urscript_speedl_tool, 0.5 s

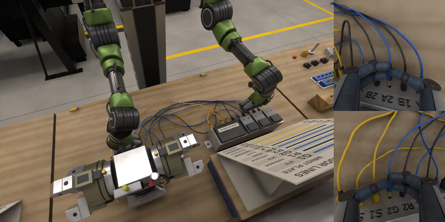R -159 656 238, 19 98 8, 89 -20 41, 2, tips 0 -9 128, 12 9 131, -12 10 131. L 386 655 431, -20 98 -2, 94 20 26, 2, tips 0 10 127, 12 -8 131, -12 -10 131. Base. Camera 691, -1 84 55, 100 1 0

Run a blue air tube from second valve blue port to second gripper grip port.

speedl(in_tool([-0.008, 0.002, -0.001, -0.02, 0.07, 0.01]), a=5) # right
rq_move(255) # right
set_thumb([0.000, 0.000, 0.000]) # right
set_index([0.000, 0.000, 0.000]) # right
set_middle([0.000, 0.000, 0.000]) # right
speedl(in_tool([-0.007, 0.002, 0.000, 0.10, 0.04, -0.05]), a=5) # left
rq_move(255) # left
set_thumb([0.000, 0.000, 0.000]) # left
set_index([0.000, 0.000, 0.000]) # left
set_middle([0.000, 0.000, 0.000]) # left
set_base([0.000, 0.000, 0.000])
